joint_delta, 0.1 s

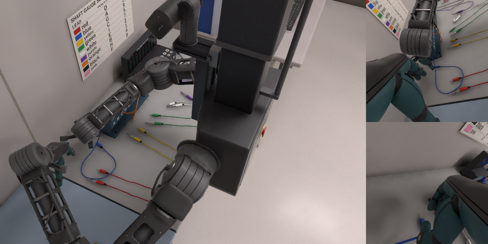R joints 75 -7 -94 67 48 -108 129, 535 67 60, 1 -1 -100, 55 -83 2, 12, tips 17 27 106, 18 66 108, 6 44 74, -10 41 66. L joints 26 60 -9 117 95 -89 -33, 444 287 226, 0 0 -100, -34 94 0, 96, tips 15 12 123, 21 -106 124, 4 -106 125, -13 -107 122. Torso joints 380. Base. Camera -126 666 1148, 26 -60 -76, -90 -43 3

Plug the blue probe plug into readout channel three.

R493470507439521478557501t500501500i500500500m500500500r500500500 L499500501500500500500500
